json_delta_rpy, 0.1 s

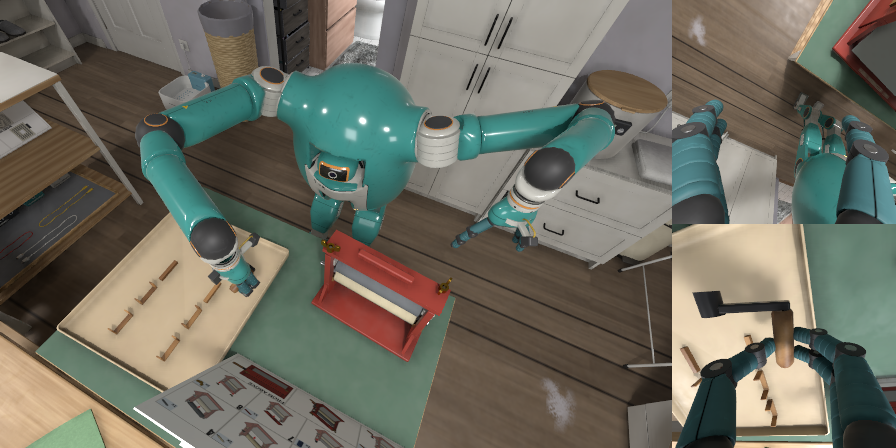R 520 -85 83, -11 -8 -99, 19 98 -10, 15, tips 0 -16 144, 12 16 146, -12 16 146. L 240 420 182, 0 0 -100, 42 -91 0, 126, tips 0 75 145, 12 -74 147, -12 -74 147. Base. Camera 749 222 782, -55 -19 -81, -39 92 5

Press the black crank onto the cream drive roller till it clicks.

{"right": {"position": {"x": -3.5, "y": 1.5, "z": 3.6}, "rotation": {"roll": -1.3, "pitch": 1.2, "yaw": -3.7}, "grip": 0.01}}
